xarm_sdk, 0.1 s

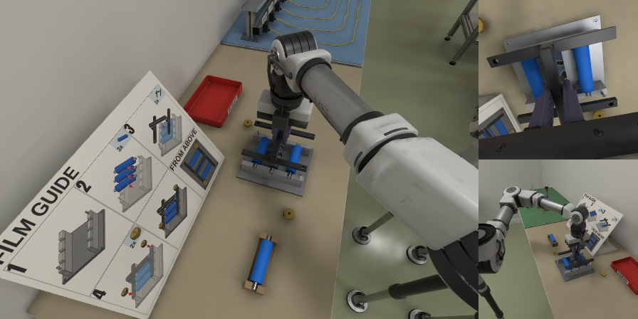R 638 40 110, 0 0 -100, -100 1 0, 13. Base. Camera 590 429 576, 22 -52 -82, -94 -33 -4
arm.set_servo_cartesian([638.3, 40.3, 110.3, -180.0, 0.0, -90.7])
arm.set_gripper_position(103)
base.move(0.0, 0.0, 0.0)

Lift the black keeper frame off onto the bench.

arm.set_servo_cartesian([640.6, 7.3, 114.2, -180.0, 0.0, -92.6])
arm.set_gripper_position(2)
base.move(-0.1, 0.1, 0.0)
